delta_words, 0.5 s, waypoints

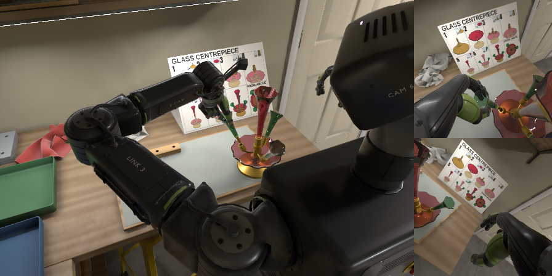R 387 453 753, 0 100 0, -46 0 89, 66, tips 15 6 125, 24 87 126, 7 87 125, -10 40 66, -21 39 59. L 63 506 703, 44 90 -4, 35 -21 -91, 19, tips 15 -28 124, 24 -63 125, 7 -62 125, -10 -43 55, -22 -42 51. Base. Camera 700, 0 63 77, 100 0 0

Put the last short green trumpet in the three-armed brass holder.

R right 0 close 1t500501500i500500500m500500500r500500499l500500500 L right 3 down 9 near 4 tipright 1 close 15t502487497i498510497m500508497r500500500l500500500 B500500500
